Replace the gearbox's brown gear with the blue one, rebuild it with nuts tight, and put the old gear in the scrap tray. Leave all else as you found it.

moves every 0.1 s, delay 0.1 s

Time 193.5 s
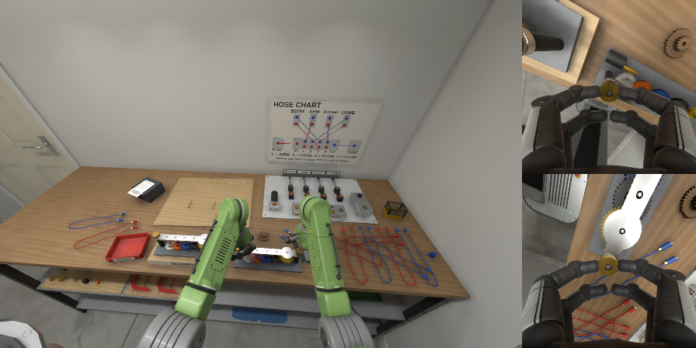C540 R540674342500600500475500597019t518482631i518517631m482509628r482491628e546639270 L478674341500600500597500525019t518518630i518483630m482491627r482509627e457621267

R497500490500558500500t500505498i499491496m500501501r500499501 L492499502500558500500e498499502
R497500492500545500500t500504498i499493497m500502501r500497501 L494499502500545500500i500507497
R498500496500522500500t500503499i499494498m500503502r500496502 L497499501500522500500
Ri499494498m500504502r500496502 L500499500
Rt500502499i499495498 Lm500499500r500501500
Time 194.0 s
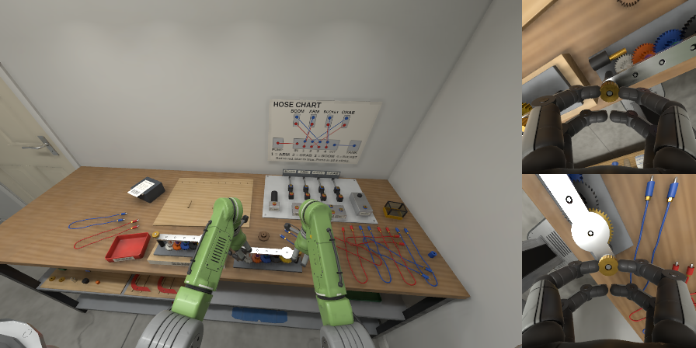C540 R540674338500600500556500583020t518482631i518517631m482509628r482490628e546639267 L474674341501600500583500444019t518518630i518483630m482491627r482509627e455621267

Ri499495498m500503501r500498501 Lt501497498
R500500500500499500500t500501499i499498499m500501500r500499500 L501499500500498500500t500498499i500503499
R500500500500497500500t500501500i500499500m500498499r500501499 L501499499500497500500t499500500i500501500m500501500r500499500
R502500501500483500500t500499500i500501500m500499499r500500499 L503499498500484500500t500501500i500499500m500499500r500501500
R503500504500461500500t500498500i500501500m500500499r500499500 L506500497500461500500t500502500i500498500
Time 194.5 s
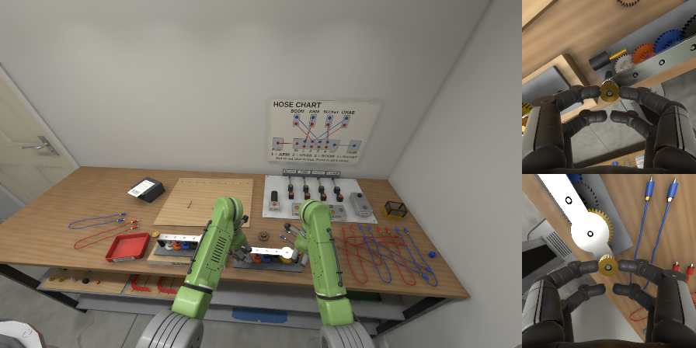C540 R539674338500600500554500584021t518481631i518518631m482512629r482488629e546639267 L474673341500600500584500446020t518519630i518482631m482490627r482510627e455621267

R503500507500447500500t500497500i500502500m500502500r500498500 L508500497500447500500t500502499m500497500r500503500
R501499508500443500500t500497500i500502500m500503500r500497500 L509500497500443500500t500503499i500497499m500497500r500503500
R498499508500442499500t500495500i500506499m500510501r500492501 L509499500500442500500t500504500i500494499m500490501r500510501
R496499508501442499500t500498499i500504499m500509501r500492501 L508499502500442500500t500502501m500490503r500510503
R494499507500443500500t500499500i500502500m500508502r500493502 L507499504500442500500i500498501r500509503
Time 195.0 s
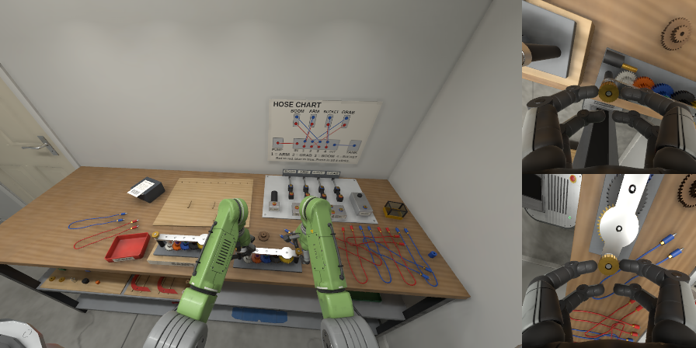C540 R540674342500600500465500594029t518477631i518522631m482515629r482484629e546635269 L478674341500600500594500535028t518523630i518478630m482486628r482514628e457626268

R493499505500442500500t500501500i500499500r500496501 L506500506500442500500i500501501m500495502
R492499503500442500500i500499500 L505500508500442500500t501500500
R491499501500443500500 L503499508500442499500
R491499499500443500500 L500499508500442500500r500501500
R491499498500442500500 L498499508500442500500
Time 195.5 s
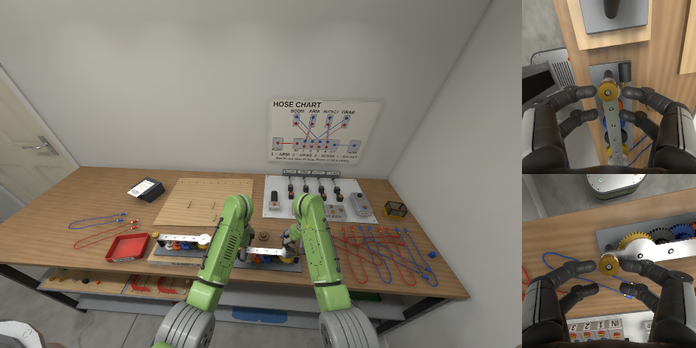C540 R536674345500600500401500511031t518477631i518523631m482522630r482478630e545630271 L481674345500600500511500599031t519524631i518476631m482478630r482522630e459630273

R491499496500442500500 L496499507501442500500t500499500
R492499493500443500500 L493499505501443500500
R493499492500443500500 L492500503500443500500
R495499491500443501500e499497497 L492500500500443500500e498503502
R497500490500443500500e500502498 L492499498500443500500e497499498
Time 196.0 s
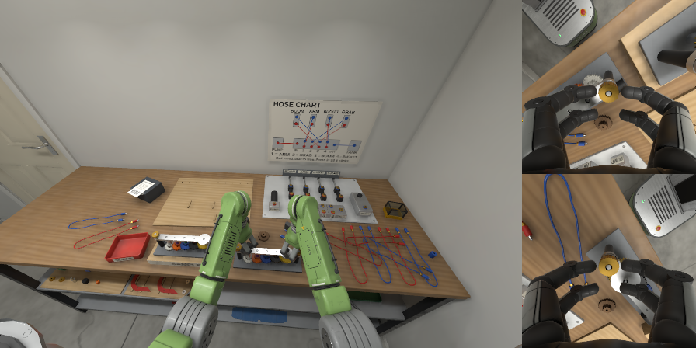C540 R532674343501600500445500416031t518477631i518523631m482522631r482477630e544626268 L479674348500600500416500555030t519523630i518477631m482478630r482523631e459634277

R499500489500442500500e500504497 L493499496500442499500e497499497
R501500489500442500500e500504497 L494499496500442500500e497499497
R503499490500442500500e501504497 L494500497500442500500e498500498
R505499491500442500500e501504498 L494500497500442500500e498501498
R507500492500442500500e501504498 L493499497500442500500e497500498
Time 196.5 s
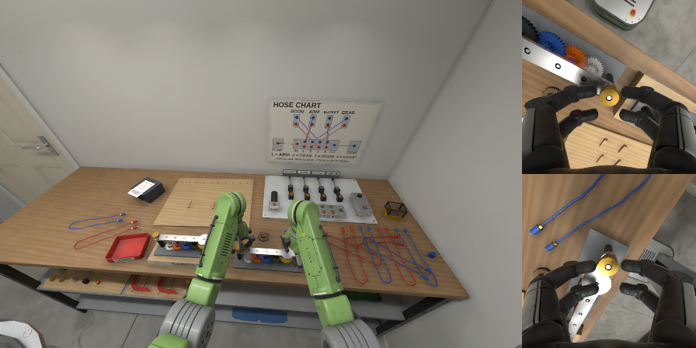C540 R532674338501600500549499413031t518477631i518523631m482522631r482477630e544629264 L475674348500600500413500451030t519523630i518477631m482478630r482523631e458635276

R509500494500442500500e501504497 L493499496500442500500e497499496
R509500496500442500500e501503499 L494500493500442500500e497500494
R509499498500442500500 L497499491500443500500e498503493
R509499500500442500500 L501499490500443500500e499506494
R507500501500455500500 L502500492500455500500
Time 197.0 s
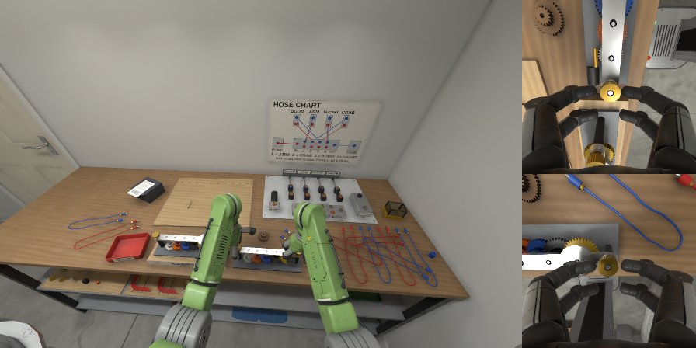C540 R536674336501600500600499505031t518477631i518523631m482522631r482477630e545630261 L472674345500600500505500400030t519523630i518477631m482478630r482523631e456635273

R503500501500479500500 L501500496500479500500
L500499499500495500500
R499499499
hold
hold
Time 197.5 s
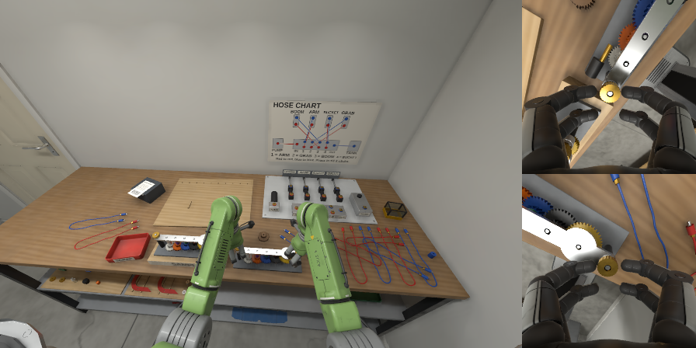C540 R538675336500600500590500544031t518477631i518523631m482522631r482477630e546628261 L473674343500600500544500410030t519523630i518477631m482477630r482523631e456637272

Rt500504500i500497500m500497500r500503500 L500500498t500497500i500503500m500502500r500497500
R500499498t500506500i500495500m500495500r500505500 Lt500495500i500505500m500505500r500495500
R500499498500501500500i500495500e500497499 L500500498500501500500i500505500
Rt500503500i500495500m500495500r500505500 Lt500499500i500505500m500505500r500495500
Rt500498500i500499500m500499500r500501500 Lt500502500i500501499m500501500r500499500
